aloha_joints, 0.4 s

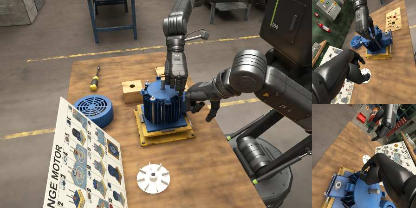R joints 94 9 -98 73 107 -48 -23, 506 108 203, 0 0 -100, 18 98 0, 2, tips 15 35 124, 15 61 125, 6 44 66, -10 41 59, -21 41 54. L joints 50 50 -25 96 82 -87 -27, 495 283 243, 0 0 -100, -57 82 0, 22, tips 15 -21 124, 15 -72 125, 6 -44 74, -10 -40 66, -21 -39 59. Torso joints 306. Base. Camera 720 756 702, -15 -76 -64, -98 20 -1
[0.877, 0.867, -0.440, 1.672, 1.431, -1.524, -0.469, 0.23, 0.015, -0.021, 0.124, 0.015, -0.072, 0.125, 0.006, -0.044, 0.074, -0.010, -0.040, 0.066, -0.021, -0.039, 0.059, 1.632, 0.165, -1.708, 1.267, 1.876, -0.841, -0.400, 0.03, 0.015, 0.035, 0.124, 0.015, 0.061, 0.125, 0.006, 0.044, 0.066, -0.010, 0.041, 0.059, -0.021, 0.041, 0.054, 0.306, 0.000, 0.000, 0.000]

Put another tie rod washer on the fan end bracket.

[0.877, 0.867, -0.440, 1.672, 1.431, -1.524, -0.469, 0.23, 0.015, -0.021, 0.124, 0.015, -0.073, 0.125, 0.006, -0.044, 0.075, -0.010, -0.040, 0.066, -0.021, -0.039, 0.059, 1.632, 0.165, -1.708, 1.267, 1.876, -0.842, -0.400, 0.05, 0.015, 0.033, 0.124, 0.016, 0.062, 0.125, 0.006, 0.044, 0.066, -0.010, 0.041, 0.059, -0.021, 0.041, 0.054, 0.306, 0.000, 0.000, 0.000]
